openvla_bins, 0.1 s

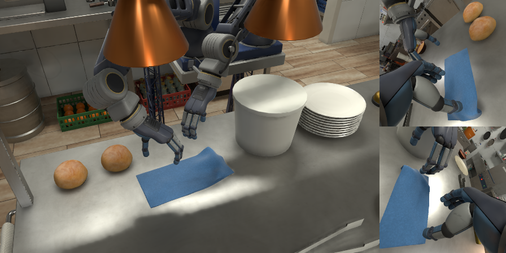R -69 67 821, 3 79 61, 99 6 -12, 64, tips 12 1 104, 18 78 105, 3 77 105, -10 78 102. L 15 -2 904, 3 79 61, 55 -52 65, 64, tips 12 -1 104, 18 -78 105, 3 -78 105, -11 -78 102. Camera 677, -3 -79 -61

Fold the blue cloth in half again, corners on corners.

134 129 130 128 119 121 202 128 128 128 128 128 128 128 128 128 128 128 128 126 131 128 128 138 136 201 128 128 128 128 128 128 128 128 128 128 128 128
